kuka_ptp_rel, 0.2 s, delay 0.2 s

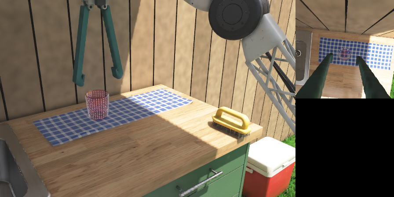R joints -21 36 42 0 101 21, 953 339 176, 1 0 -100, 0 -100 0, 135. Torso joints 184. Camera 39 787 491, 74 -55 -37, -59 -80 1

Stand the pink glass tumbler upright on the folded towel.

PTP_REL {A1 -0.03, A2 -2.61, A3 2.40, A4 0.00, A5 0.21, A6 0.03}
